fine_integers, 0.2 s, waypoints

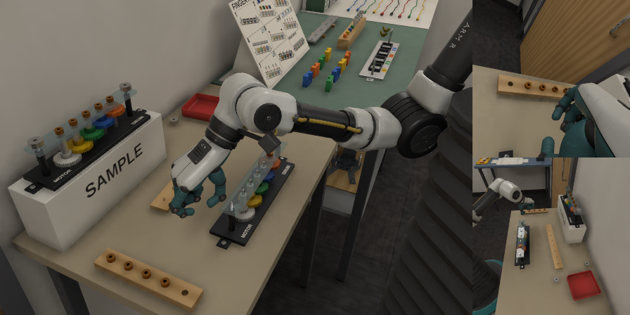R 516 -225 98, -1 0 -100, 96 26 -1, 14, tips 17 26 106, 18 67 107, 6 43 74, -10 40 66, -21 39 59. Base. Camera 605 302 608, -23 -77 -59, -96 28 0
51570,-22493,9767,-19020,-24896,76,1381,1711,2642,10631,1752,6721,10721,650,4324,7389,-969,4042,6556,-2136,3941,5928,0,0,0

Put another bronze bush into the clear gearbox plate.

54973,-19488,9197,-18244,-25456,78,1395,1716,2634,10632,1749,6732,10726,567,4351,7389,-975,4048,6576,-2124,3946,5858,-6,-6,4
